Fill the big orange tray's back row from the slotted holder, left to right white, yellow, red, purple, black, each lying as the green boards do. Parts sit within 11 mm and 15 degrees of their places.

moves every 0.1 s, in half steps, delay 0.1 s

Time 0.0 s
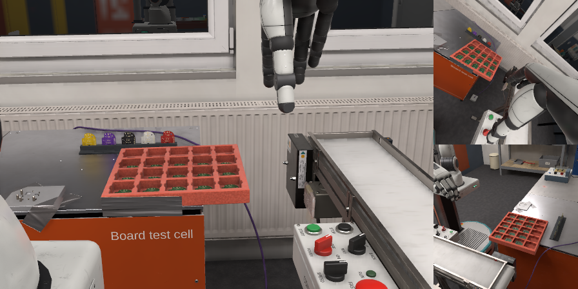C518 R522536434499600499501501600136t521485675i530648677m506649678r482650673l460647646e439438357

hold
Ri499500500m500498500
Ri497500500m500473498r500485502l500497502
Ri494500500m501437479r501441491l502469509
Ri493500499m502424446r502417458l509424494
Rm503447440r503432425l510415454
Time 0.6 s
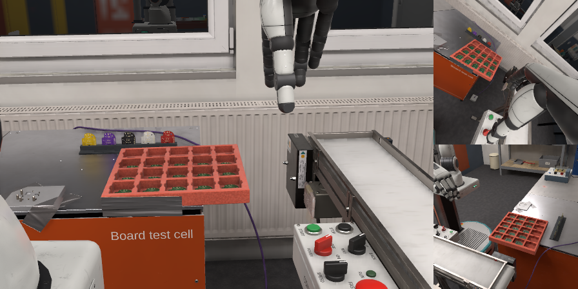C518 R522536434499600499502501600117t521484675i525648677m506598665r483605669l462624654e439438357

Rm502479459r502471436l506448436
Rm501496485r501495468l501487452
Rm500499491l500501483
Rm500500493r501500497l501500495
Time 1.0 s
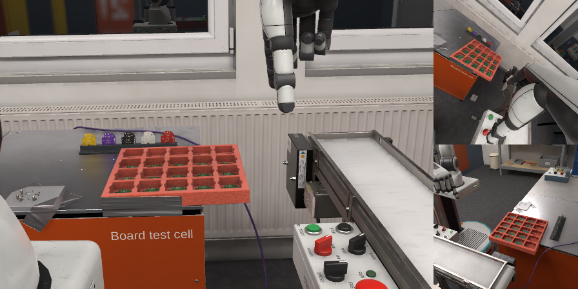C518 R522536434499600499502501600097t521484675i522643678m509562612r485557596l469554590e439438357

Rl501500497 B504499501
B515495503
Rl501501498 B529490505
R502502506l501501498 B542486508
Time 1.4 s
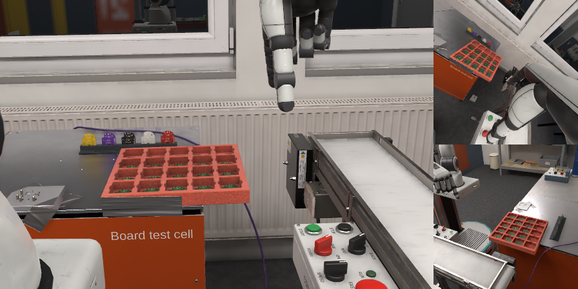C518 R523536438500600500501500600097t521484675i522643678m509562605r486557594l470554587e441438363

B550484510
Rl500501499 B555482511
B555482510
B550484509
